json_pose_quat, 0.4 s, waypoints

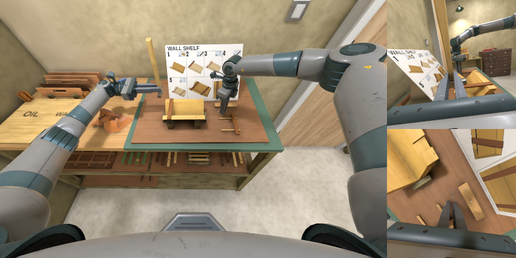R 694 -165 36, 1 0 -100, 78 -63 1, 10. L 729 174 163, 4 -100 0, -100 -4 0, 15. Base. Head 0 52. Camera 132 1 598, 61 0 -79, 0 -100 0
{"right": {"position": [0.694, -0.165, 0.036], "rotation": [0.003, 0.902, 0.432, 0.002], "gripper": 0.010}, "left": {"position": [0.729, 0.174, 0.163], "rotation": [0.488, 0.511, -0.490, 0.510], "gripper": 0.015}, "base": [0.000, 0.000, 0.000], "head": [-0.001, 0.908]}

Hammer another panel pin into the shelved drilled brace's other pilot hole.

{"right": {"position": [0.701, -0.159, 0.026], "rotation": [0.001, 0.886, 0.463, -0.003]}, "left": {"rotation": [0.489, 0.511, -0.489, 0.511], "gripper": 0.000}}
